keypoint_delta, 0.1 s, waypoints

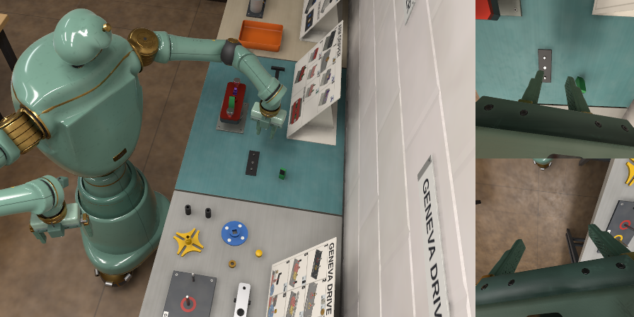R -410 1129 536, 0 100 0, 98 0 18, 110. L 147 1258 1002, -1 100 1, 94 2 -34, 38. Base. Camera 1407, 3 82 58, 100 -4 0

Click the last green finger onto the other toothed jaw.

R500500500500501498499500502 L531519461502499495504501500 B500500500
